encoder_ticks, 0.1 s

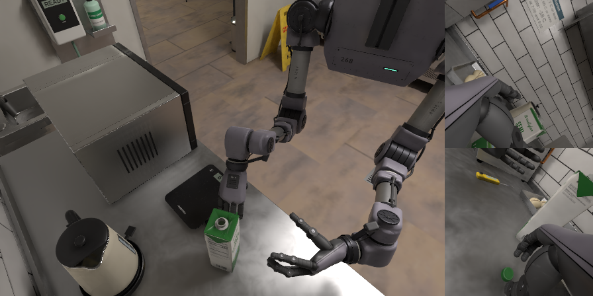R joints 14 -7 107 5 -86 -18, 532 -201 56, 0 0 -100, 95 32 0, 45, tips 15 17 124, 23 76 126, 5 78 126, -13 72 122, -34 74 110. L joints 24 -10 85 74 -53 23, 627 -32 204, -2 -99 14, -100 2 0, 96, tips 15 12 123, 26 -102 125, 5 -106 126, -16 -106 122, -40 -102 103. Torso joints 529. Base. Camera 912 -1 812, -56 -37 -74, -50 87 -5
2212,1967,3265,2099,1065,1843,45,15,17,124,23,76,126,5,78,126,-13,72,122,-34,74,110,2316,1935,3011,2892,1448,2310,96,15,12,123,26,-102,125,5,-106,126,-16,-106,122,-40,-102,103,529,0,0,2048

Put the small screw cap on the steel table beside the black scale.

2228,1958,3362,2091,950,1850,55,15,12,124,24,82,126,5,81,126,-14,82,122,-36,82,110,2316,1935,3012,2892,1448,2311,96,15,12,123,26,-105,124,5,-106,126,-17,-106,122,-39,-102,103,529,0,0,2048
